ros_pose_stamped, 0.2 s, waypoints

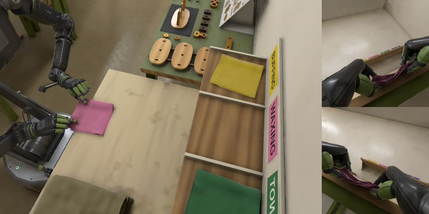R 389 -72 15, 79 44 -43, 45 7 89, 0, tips 15 36 126, 16 53 126, 6 45 63, -10 43 56, -22 42 51. L 390 37 18, 79 -44 -43, -45 7 -89, 0, tips 15 -32 124, 19 -49 125, 7 -43 66, -10 -41 58, -21 -40 53. Base. Camera 846 -497 896, -12 56 -82, 96 26 4
right_pose: {position: {x: 0.3893, y: -0.0721, z: 0.0146}, orientation: {x: 0.483, y: 0.694, z: 0.480, w: 0.233}}
right_gripper: {position: 0.0000}
right_thumb: {thumb_x: 0.0151, thumb_y: 0.0364, thumb_z: 0.1258}
right_index: {index_x: 0.0164, index_y: 0.0527, index_z: 0.1259}
right_middle: {middle_x: 0.0061, middle_y: 0.0453, middle_z: 0.0625}
right_ring: {ring_x: -0.0101, ring_y: 0.0426, ring_z: 0.0560}
right_little: {little_x: -0.0217, little_y: 0.0419, little_z: 0.0511}
left_pose: {position: {x: 0.3899, y: 0.0368, z: 0.0176}, orientation: {x: -0.484, y: 0.694, z: -0.480, w: 0.234}}
left_gripper: {position: 0.0000}
left_thumb: {thumb_x: 0.0152, thumb_y: -0.0317, thumb_z: 0.1243}
left_index: {index_x: 0.0191, index_y: -0.0486, index_z: 0.1248}
left_middle: {middle_x: 0.0066, middle_y: -0.0434, middle_z: 0.0656}
left_ring: {ring_x: -0.0099, ring_y: -0.0405, ring_z: 0.0580}
left_little: {little_x: -0.0212, little_y: -0.0400, little_z: 0.0527}
base: {forward: 0.0000, left: 0.0000, turn_left: 0.000}

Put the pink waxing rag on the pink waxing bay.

right_pose: {position: {x: 0.3893, y: -0.0721, z: 0.0145}, orientation: {x: 0.483, y: 0.694, z: 0.480, w: 0.233}}
right_thumb: {thumb_x: 0.0163, thumb_y: 0.0516, thumb_z: 0.1211}
right_index: {index_x: 0.0186, index_y: 0.0388, index_z: 0.1213}
right_middle: {middle_x: 0.0061, middle_y: 0.0450, middle_z: 0.0631}
right_ring: {ring_x: -0.0103, ring_y: 0.0428, ring_z: 0.0556}
right_little: {little_x: -0.0210, little_y: 0.0411, little_z: 0.0518}
left_pose: {position: {x: 0.3899, y: 0.0367, z: 0.0176}, orientation: {x: -0.483, y: 0.694, z: -0.480, w: 0.234}}
left_thumb: {thumb_x: 0.0159, thumb_y: -0.0423, thumb_z: 0.1213}
left_index: {index_x: 0.0194, index_y: -0.0373, index_z: 0.1198}
left_middle: {middle_x: 0.0066, middle_y: -0.0445, middle_z: 0.0631}
left_ring: {ring_x: -0.0099, ring_y: -0.0419, ring_z: 0.0564}
left_little: {little_x: -0.0214, little_y: -0.0414, little_z: 0.0512}
